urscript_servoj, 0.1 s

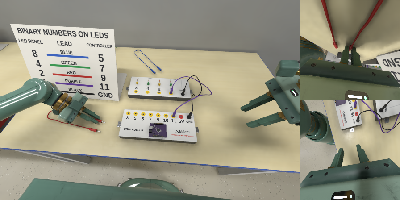R joints 67 80 -42 136 138 -104 -2, 367 -262 183, 0 35 -94, 100 0 0, 40. L joints 30 70 -38 110 133 -78 120, 389 257 16, -12 -70 -71, 99 -17 0, 9. Torso joints 215. Base. Head 5 56. Camera 192 6 486, 56 5 -83, 9 -100 0
servoj([1.1627, 1.3889, -0.7255, 2.3777, 2.4135, -1.8109, -0.0362]) # right
rq_move(162) # right
servoj([0.5283, 1.2240, -0.6582, 1.9256, 2.3129, -1.3679, 2.0959]) # left
rq_move(234) # left
set_torso([0.215])
set_base([0.000, 0.000, 0.0000])
set_head([0.0864, 0.9770])

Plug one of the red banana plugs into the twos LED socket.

servoj([0.5324, 1.2353, -0.6535, 1.9409, 2.3189, -1.3700, 2.0972]) # left
rq_move(255) # left
